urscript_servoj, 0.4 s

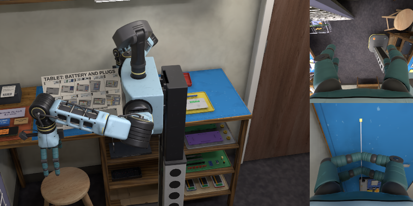R joints 84 120 -124 77 -76 53 39, 97 -691 874, 0 0 -100, -5 100 0, 0, tips 19 -5 108, 19 5 108, -19 5 108, -19 -4 108. L joints -1 121 20 96 124 -103 106, 387 409 1288, 0 0 -100, 0 -100 0, 112, tips 19 66 131, 19 -66 131, -19 -66 131, -19 66 131. Torso joints 785. Base. Camera 177 1414 2227, -11 -80 -59, -99 13 1
servoj([1.4722, 2.0924, -2.1574, 1.3372, -1.3338, 0.9327, 0.6745]) # right
rq_move(255) # right
set_thumb([0.019, -0.005, 0.108]) # right
set_index([0.019, 0.005, 0.108]) # right
set_middle([-0.019, 0.005, 0.108]) # right
set_ring([-0.019, -0.004, 0.108]) # right
servoj([-0.0158, 2.1128, 0.3552, 1.6685, 2.1619, -1.8051, 1.8438]) # left
rq_move(0) # left
set_thumb([0.019, 0.066, 0.131]) # left
set_index([0.019, -0.066, 0.131]) # left
set_middle([-0.019, -0.066, 0.131]) # left
set_ring([-0.019, 0.066, 0.131]) # left
set_torso([0.785])
set_base([0.000, 0.000, 0.0000])

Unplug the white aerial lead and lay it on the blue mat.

servoj([1.5239, 2.1236, -2.2323, 1.2731, -1.3042, 0.9130, 0.5743]) # right
set_thumb([0.019, 0.009, 0.095]) # right
set_index([0.019, -0.015, 0.087]) # right
set_middle([-0.019, -0.015, 0.087]) # right
set_ring([-0.019, 0.016, 0.085]) # right
